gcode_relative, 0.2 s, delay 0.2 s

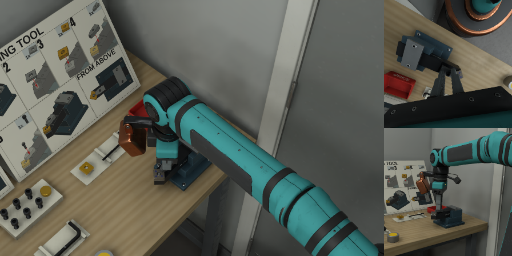R 463 -140 95, 0 0 -100, -50 86 0, 16. Camera 47 561 1351, 27 -52 -81, -86 -51 5

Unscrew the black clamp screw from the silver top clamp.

G91 G1 X0.8 Y0.2 Z0.0 A0.1 B-0.1 C-23.8 S15.6
